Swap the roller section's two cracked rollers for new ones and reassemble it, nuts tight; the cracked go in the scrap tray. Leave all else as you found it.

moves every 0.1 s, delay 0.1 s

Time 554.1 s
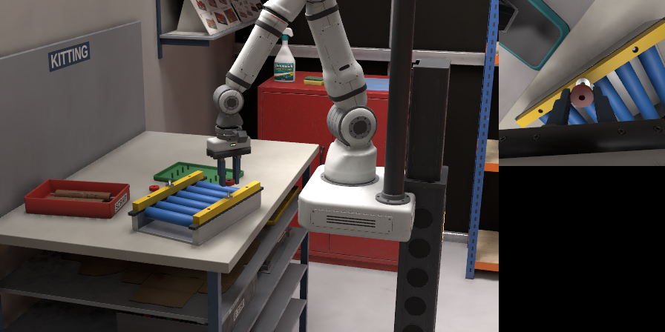C516 R484656733501600500413501451031e537523748

hold
R499502500
R499504500500500501500
R499506500
R500505500
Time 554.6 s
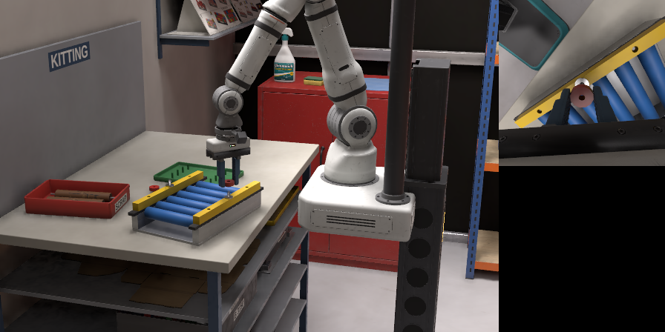C516 R484657733500600500413500451031e537523748

R500505500
R500505500500497500500
R500505500500485500500
R500503500500472500500
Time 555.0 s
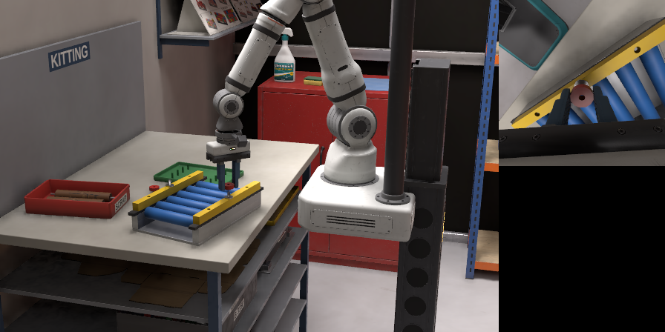C516 R484659733500600500413500451031e535524747

R500503500500464500500
R500503500501463501500
R500503500501463501500
R500503500500465500500
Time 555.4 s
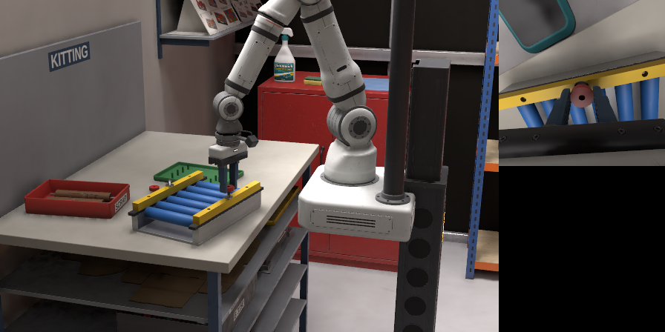C516 R484660733500600500443500418031e533524747

R500504500500477500500
R500504500
R500504500
R500504500500500500500
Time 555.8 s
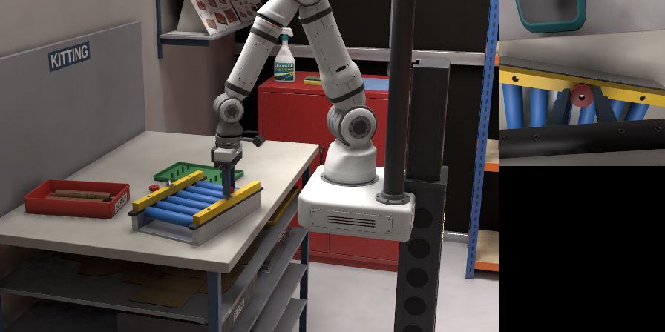C516 R484662733499600500473500404031e532525746

hold
R499501500
hold
hold
